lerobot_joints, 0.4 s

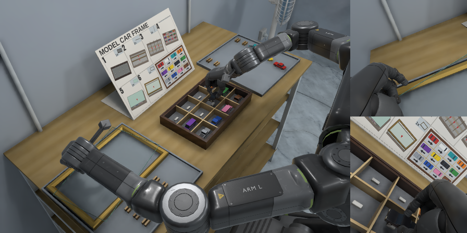R joints 72 45 -79 117 38 -84 78, 487 -160 70, 1 0 -100, 99 -12 1, 7, tips 15 31 124, 16 60 125, 7 45 62, -10 43 56, -22 42 50. L joints 84 46 -84 52 102 -48 2, 670 353 95, -2 -31 -95, -100 5 0, 55, tips 15 1 124, 15 -94 125, 6 -44 74, -10 -40 66, -22 -39 60. Torso joints 265. Base. Camera 129 701 868, 38 -60 -71, -85 -52 -1
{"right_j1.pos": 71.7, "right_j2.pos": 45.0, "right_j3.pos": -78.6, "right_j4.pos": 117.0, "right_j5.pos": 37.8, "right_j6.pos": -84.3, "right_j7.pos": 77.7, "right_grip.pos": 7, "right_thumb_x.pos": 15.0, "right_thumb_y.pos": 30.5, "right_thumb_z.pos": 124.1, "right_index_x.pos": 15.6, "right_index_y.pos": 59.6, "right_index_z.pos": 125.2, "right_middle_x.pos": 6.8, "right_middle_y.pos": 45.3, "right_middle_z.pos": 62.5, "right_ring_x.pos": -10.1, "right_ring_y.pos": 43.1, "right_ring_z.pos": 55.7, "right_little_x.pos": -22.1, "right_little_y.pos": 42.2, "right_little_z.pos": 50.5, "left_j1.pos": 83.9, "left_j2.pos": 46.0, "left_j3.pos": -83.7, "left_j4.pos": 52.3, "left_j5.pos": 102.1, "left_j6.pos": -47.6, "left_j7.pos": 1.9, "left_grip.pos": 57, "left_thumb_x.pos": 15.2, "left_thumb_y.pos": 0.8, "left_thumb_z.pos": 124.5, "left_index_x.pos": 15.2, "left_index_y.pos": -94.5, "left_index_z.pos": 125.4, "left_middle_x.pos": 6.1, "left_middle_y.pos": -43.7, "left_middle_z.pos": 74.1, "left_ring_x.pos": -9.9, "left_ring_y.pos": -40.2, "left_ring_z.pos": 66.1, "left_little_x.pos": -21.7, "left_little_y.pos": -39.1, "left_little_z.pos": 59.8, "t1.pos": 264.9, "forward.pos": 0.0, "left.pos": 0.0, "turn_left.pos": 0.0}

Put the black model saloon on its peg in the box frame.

{"right_j1.pos": 67.9, "right_j2.pos": 45.2, "right_j3.pos": -80.0, "right_j4.pos": 116.6, "right_j5.pos": 31.4, "right_j6.pos": -81.1, "right_j7.pos": 80.4, "right_grip.pos": 0, "right_thumb_x.pos": 16.2, "right_thumb_y.pos": 44.2, "right_thumb_z.pos": 120.2, "right_index_x.pos": 17.4, "right_index_y.pos": 46.6, "right_index_z.pos": 120.7, "right_middle_x.pos": 6.8, "right_middle_y.pos": 45.3, "right_middle_z.pos": 62.4, "right_ring_x.pos": -10.2, "right_ring_y.pos": 43.3, "right_ring_z.pos": 55.6, "right_little_x.pos": -21.7, "right_little_y.pos": 42.2, "right_little_z.pos": 50.4, "left_j1.pos": 83.9, "left_j2.pos": 46.0, "left_j3.pos": -83.6, "left_j4.pos": 52.3, "left_j5.pos": 102.2, "left_j6.pos": -47.7, "left_j7.pos": 1.9, "left_grip.pos": 57, "left_thumb_x.pos": 15.2, "left_thumb_y.pos": 1.0, "left_thumb_z.pos": 124.6, "left_index_x.pos": 15.2, "left_index_y.pos": -94.6, "left_index_z.pos": 125.7, "left_middle_x.pos": 6.1, "left_middle_y.pos": -43.3, "left_middle_z.pos": 73.3, "left_ring_x.pos": -9.9, "left_ring_y.pos": -40.2, "left_ring_z.pos": 66.2, "left_little_x.pos": -21.5, "left_little_y.pos": -39.1, "left_little_z.pos": 59.8, "t1.pos": 264.9, "forward.pos": 0.0, "left.pos": 0.1, "turn_left.pos": 0.0}
